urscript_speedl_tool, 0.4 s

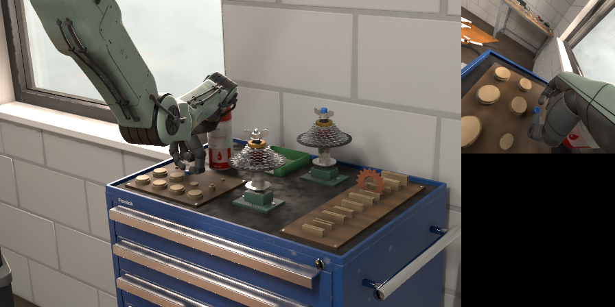R -135 654 1747, 0 100 0, -60 0 80, 13, tips 22 34 129, 23 79 130, 8 53 90, -13 48 80. Base. Camera 656, -2 33 94, 100 5 0

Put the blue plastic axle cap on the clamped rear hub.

speedl(in_tool([0.000, 0.001, 0.010, 0.00, 0.00, 0.00]), a=5)
rq_move(226)
set_thumb([0.000, 0.000, 0.000])
set_index([0.000, 0.000, 0.000])
set_middle([0.000, 0.000, 0.000])
set_ring([0.000, 0.000, 0.000])
set_base([0.000, 0.000, 0.000])
